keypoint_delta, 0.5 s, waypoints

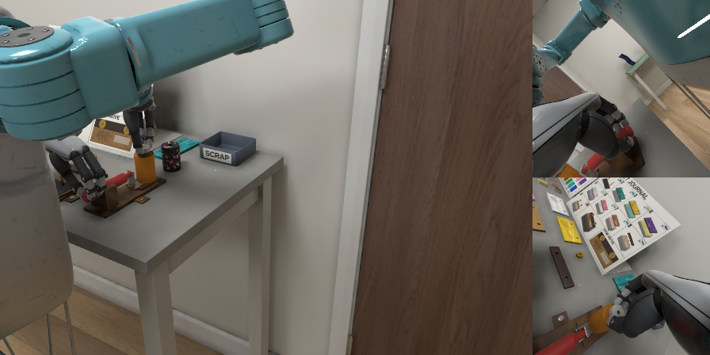R -257 384 913, 0 100 0, 2 0 100, 19, tips 16 29 124, 23 63 124, 6 64 125. L -334 428 782, 34 92 -19, -80 39 45, 16, tips 15 -33 123, 23 -64 125, 6 -65 124. Base. Camera 1277, 1 45 89, 100 -1 0

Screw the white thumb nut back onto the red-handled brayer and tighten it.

R501500500480500528521500474t500506498i500498499m500496498 L500501500512494494488505507t503482493i499513496m500510496 B500500500
